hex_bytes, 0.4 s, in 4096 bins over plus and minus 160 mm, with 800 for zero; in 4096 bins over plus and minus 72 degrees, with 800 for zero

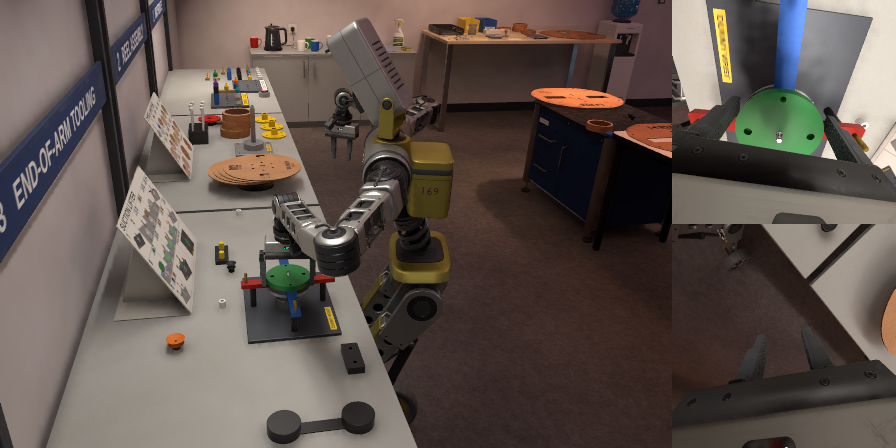R 35 690 2000, 0 100 0, -94 0 35, 44. L -104 781 1290, 0 100 0, -100 0 -7, 110. Base. Camera 877, 1 43 90, 100 -2 0

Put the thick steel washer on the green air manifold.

A498839378008008009879327B0667800800800000800800800
